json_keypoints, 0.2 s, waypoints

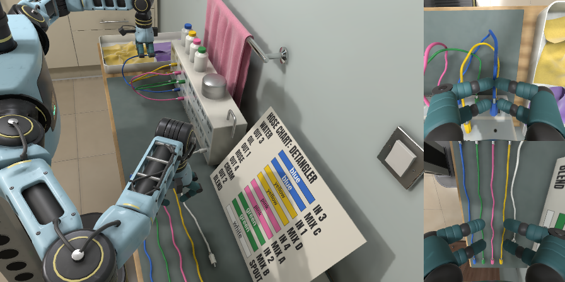R 363 -261 907, 0 0 -100, 100 0 0, 24, tips 19 -20 109, 19 20 109, -19 20 109, -19 -20 109. L 430 405 916, -2 -1 -100, 4 100 -2, 0, tips 19 7 110, 19 -8 110, -19 -12 109, -19 12 109. Base. Camera 224 -723 1590, 31 65 -69, 93 -34 10
{"right": {"points": [362.3, -260.5, 1027.3, 340.5, -260.6, 907.2, 384.6, -260.7, 907.3], "thumb": [18.6, -20.0, 109.0], "index": [18.6, 20.3, 109.3], "middle": [-18.6, 20.3, 108.9], "ring": [-18.6, -20.3, 109.3]}, "left": {"points": [431.4, 407.2, 1036.3, 430.0, 415.4, 916.1, 429.2, 395.4, 916.4], "thumb": [18.6, 6.7, 109.7], "index": [18.6, -8.0, 109.6], "middle": [-18.6, -12.0, 108.6], "ring": [-18.6, 11.7, 109.0]}, "base": [0.0, 0.0, 0.000]}

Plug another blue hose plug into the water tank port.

{"right": {"points": [362.8, -261.4, 1027.1, 340.0, -261.0, 907.2, 384.8, -261.5, 907.0], "thumb": [18.6, -20.4, 109.0], "index": [18.6, 20.8, 108.8], "middle": [-18.6, 20.6, 108.8], "ring": [-18.6, -20.9, 108.6]}, "left": {"points": [454.2, 406.9, 1021.7, 452.7, 416.8, 901.7, 452.3, 396.8, 901.7], "thumb": [18.6, 1.8, 105.9], "index": [18.6, -0.5, 104.7], "middle": [-18.6, -6.5, 105.0], "ring": [-18.6, 5.2, 104.5]}, "base": [0.1, 0.0, -0.001]}
